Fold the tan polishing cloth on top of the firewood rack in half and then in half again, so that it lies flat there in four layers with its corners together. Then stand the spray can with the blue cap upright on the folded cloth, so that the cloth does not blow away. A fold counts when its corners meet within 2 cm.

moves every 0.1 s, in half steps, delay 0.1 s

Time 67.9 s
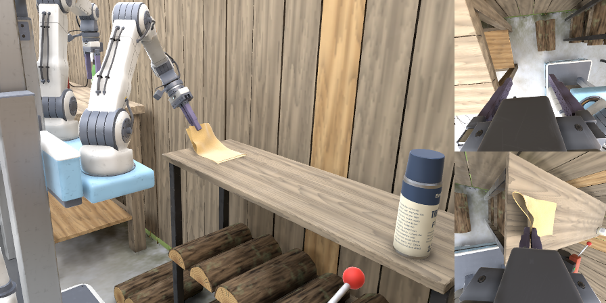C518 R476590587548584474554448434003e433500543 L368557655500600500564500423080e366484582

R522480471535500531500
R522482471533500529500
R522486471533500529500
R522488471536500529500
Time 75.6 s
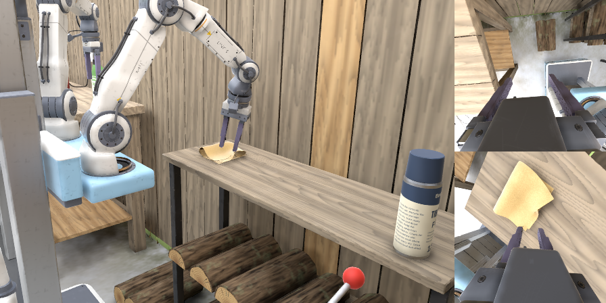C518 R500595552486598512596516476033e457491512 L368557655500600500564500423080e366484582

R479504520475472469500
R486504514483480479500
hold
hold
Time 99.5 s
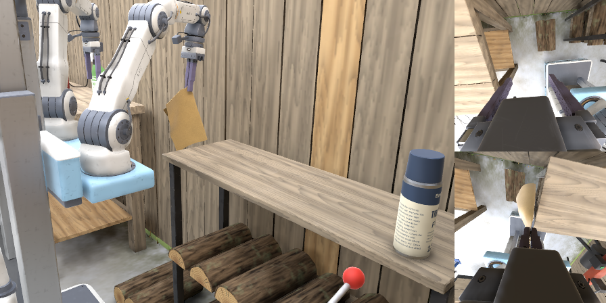C518 R466561601487598489569501428003e445501540 L368557655500600500564500423080e366484582

R502640497516500513500
R512636486521500519500
R522624474527502525500
R532594463533502529500
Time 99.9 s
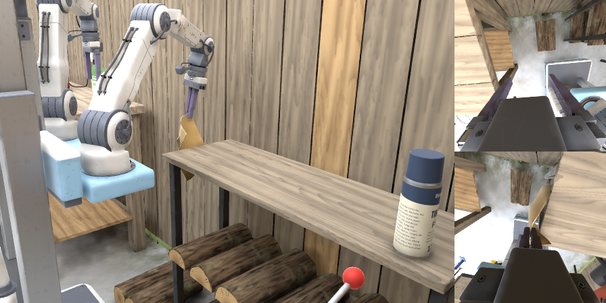C518 R466588600477597499569515429003e450502539 L368557655500600500564500423080e366484582

R536560457535502533500
R538532453537500534500
R538516453537500534500
R542510451537500534500
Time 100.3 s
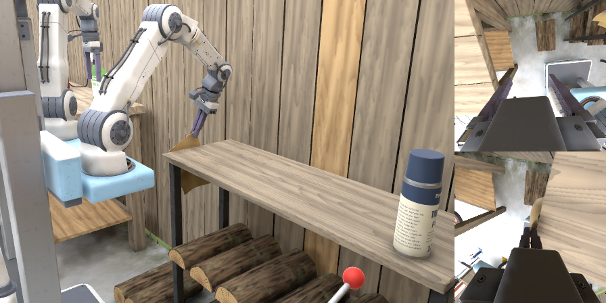C518 R471598594462591515564538433003e457502535 L368557655500600500564500423080e366484582

R546506446537500534500
R556506434537500534500
R564506422535500533500
R573508412532500528500
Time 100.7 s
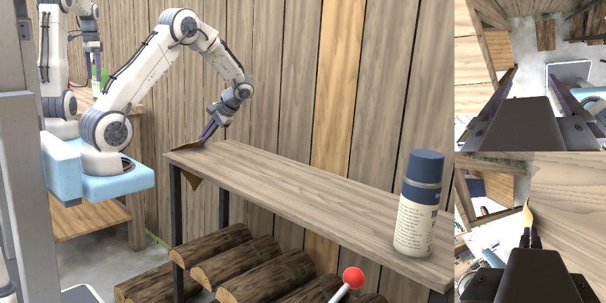C518 R480599584443575535552565445003e473507526 L368557655500600500564500423080e366484582

R578506405527500525500
R579506404519498518500
R580506402514498514500
R579506404
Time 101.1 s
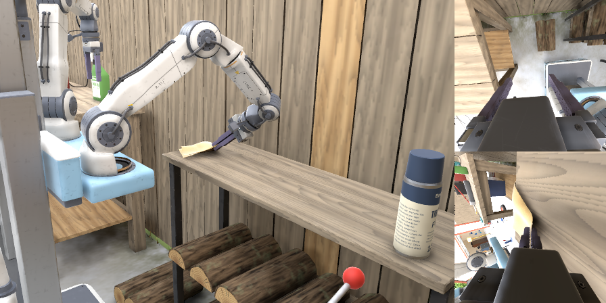C518 R491600570435561545543579455003e483513519 L368557655500600500564500423080e366484582

R579506404504500505500
R578504405
R578504405502500501500
R578504405502500501500
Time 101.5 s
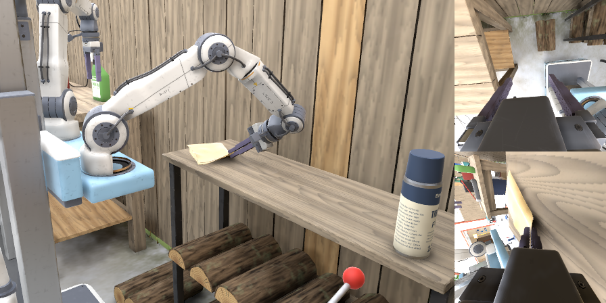C518 R505601555432557547540582458003e492520510 L368557655500600500564500423080e366484582

R572504411
R552504436
hold
hold
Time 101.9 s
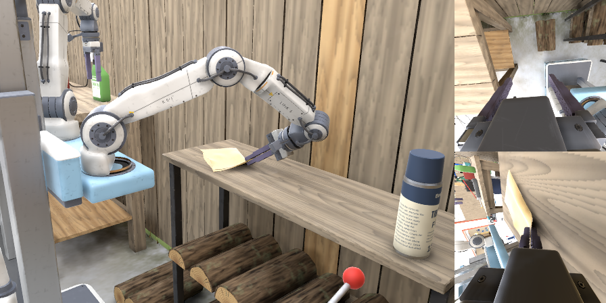C518 R517602539432556547539582459003e498528501 L368557655500600500564500423080e366484582

hold
hold
R498482506486504493500
R497466512472508484500
R494452520462510477500
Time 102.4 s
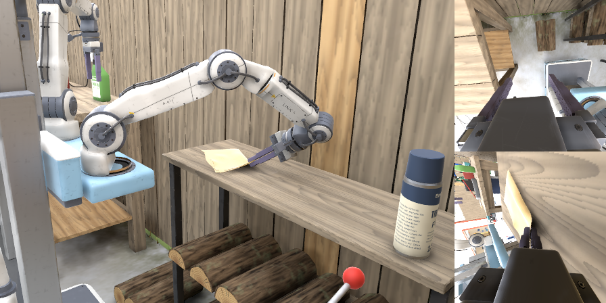C518 R518601539433559546540580456003e496524502 L368557655500600500564500423080e366484582

R493452524458512477500
R493456529457514478500
R493458532456516480500
R491464535456518483500
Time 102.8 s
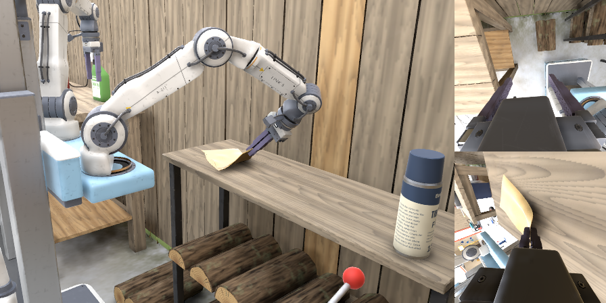C518 R517594542443574536545564438003e488514506 L368557655500600500564500423080e366484582

R490468537456518483500
R490474537458520484500
R490478537458520484500
R492482538458522487500
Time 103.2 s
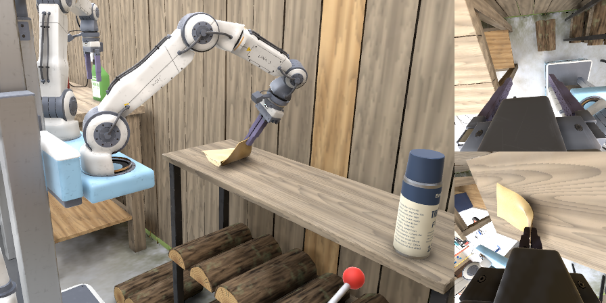C518 R515589548454587521543542420003e480507512 L368557655500600500564500423080e366484582

R492484538457524488500
R492488540459526489500
R489492541459528489500
R488496547463532490500
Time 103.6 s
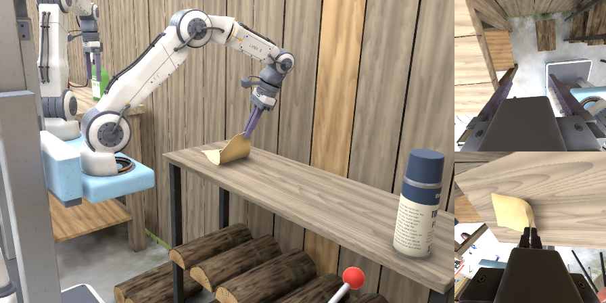C518 R514586555463593504534518408003e475505519 L368557655500600500564500423080e366484582

R487500549467536488500
R486506550472540488500
R484510552474540485500
R484516552476540482500
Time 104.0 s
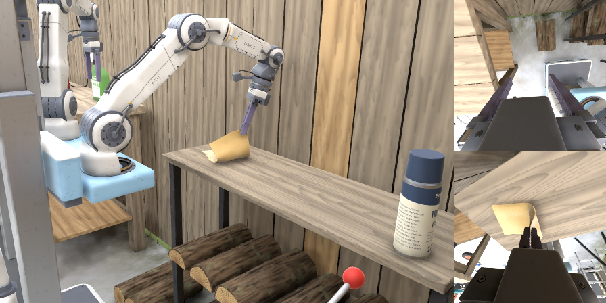C518 R512586562468594492516497401003e474508527 L368557655500600500564500423080e366484582

R483522551477540480500
R483530551478538476500
R486540550476534474500
R485558555475530473500
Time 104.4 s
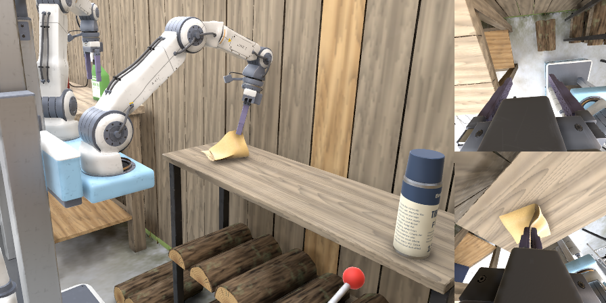C518 R509589571476596485492483402003e471510533 L368557655500600500564500423080e366484582

R485570555473524475500
R488556540481516482500
R493532522
hold
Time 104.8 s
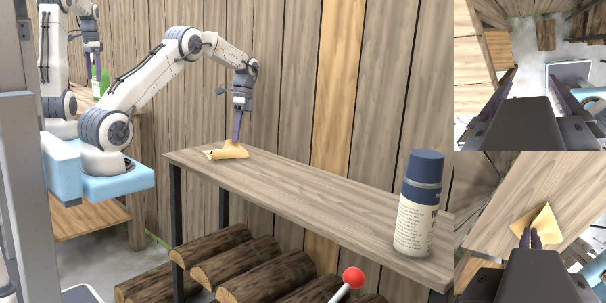C518 R506600580487595473474471408003e469518544 L368557655500600500564500423080e366484582

hold
hold
hold
R493496510
R486494522
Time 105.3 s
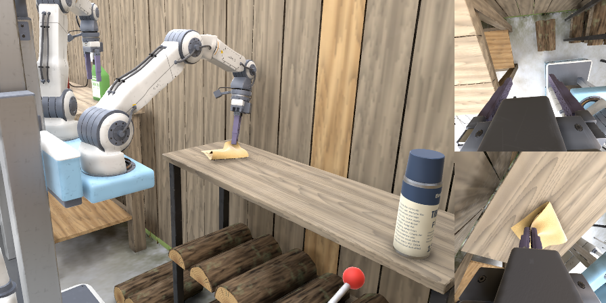C518 R506600580488595473473471408003e469518544 L368557655500600500564500423080e366484582

R479498532
R479504532
R486506522
R492504512
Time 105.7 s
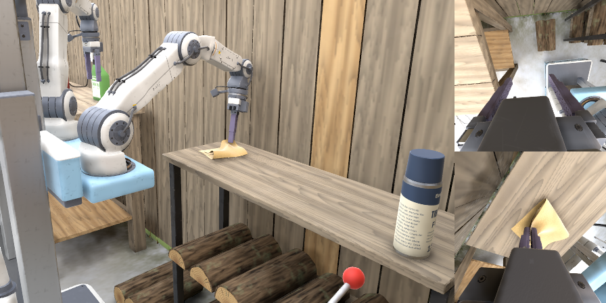C518 R503600585488595473473470408003e468519546 L368557655500600500564500423080e366484582

hold
hold
hold
L539512478499510494497
L578524456497522486493
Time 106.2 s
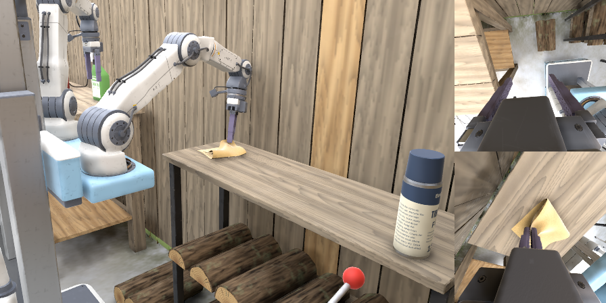C518 R503600586488595473473471408003e467520547 L368557655500600500564500423080e366484582

L611534435496532481500
L620536429496536478497
L621538427496536478500
L621538427494538477496
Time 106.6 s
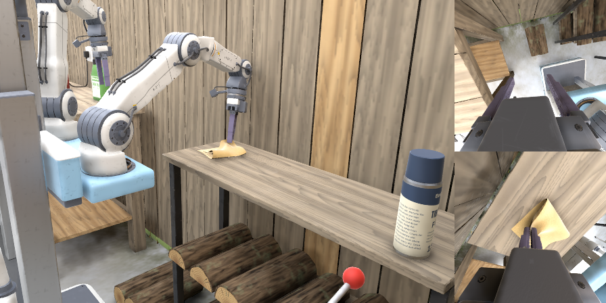C518 R503600586488595473473471408003e467520547 L385563645510599497549493413070e368483575

L621538427495538475500
L621538427495540475496
L621540427493540474500
L618540427493542474496
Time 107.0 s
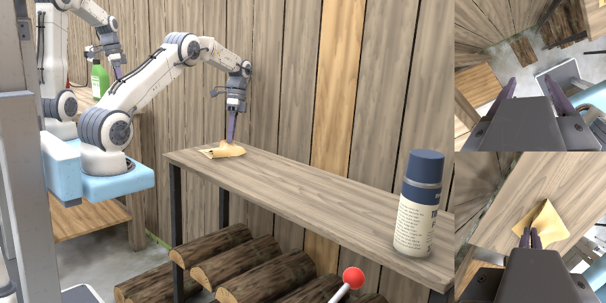C518 R503600586488595473473471408003e467520547 L403568634520598492531486406062e369483573

L614540430493542474500
L610538432494542472496
L608536435494542472500
L604536437494542472496
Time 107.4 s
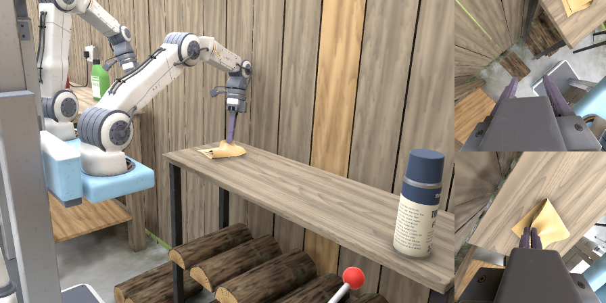C518 R503600586488595473473471408003e467520547 L422575623530594482505480402054e372483575

L600534440494542472500
L595534441494542472496
L591534443493542474500
L587534445493542474496
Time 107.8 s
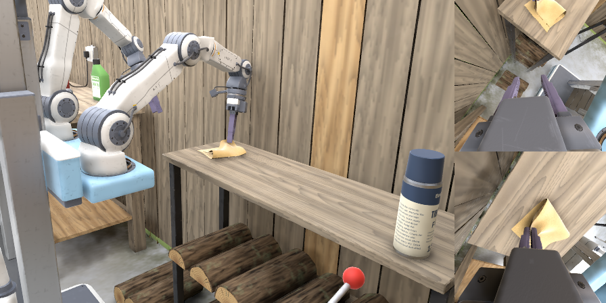C518 R503600586488595473473471408003e467520547 L441582611539587469475478406046e380486582

L583532447493542474500
L579530450494540472496
L575530452494540472500
L570530453496540473496
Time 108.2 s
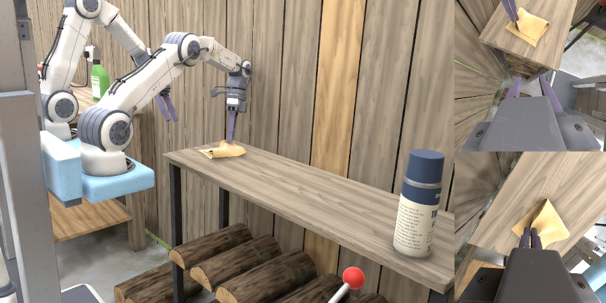C518 R503600586488595473473471408003e467520547 L453586603542581458453480414038e388489588

L566528455496542473500
L562528457495542475496
L558526460493542474500
L554526462493540474496
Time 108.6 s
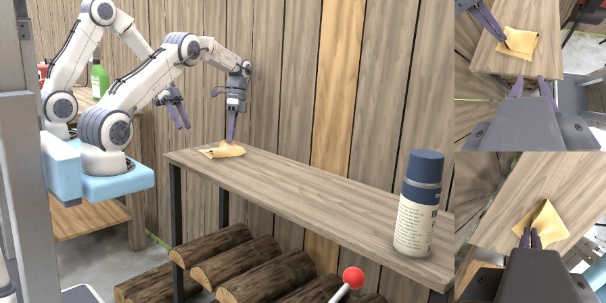C518 R503600586488595473473471408003e467520547 L465592595541572445429487430030e401497595

L549524463493540474500
L547526462495540475489
L554534455496532481500
L560544446497522486500
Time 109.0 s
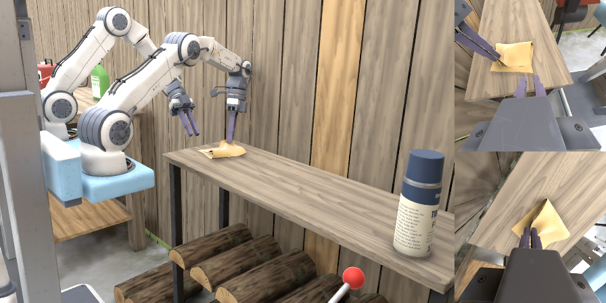C518 R503600586488595473473471408003e467520547 L473595589538565434415495447015e408503598

L548542457
L527534475
R500500500 L509524489
L503520495
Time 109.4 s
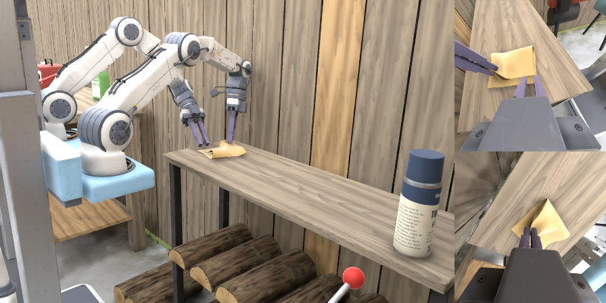C518 R503600586488595473473471408003e467520547 L481602582534562430410499456015e417510598

L501516498
hold
hold
hold
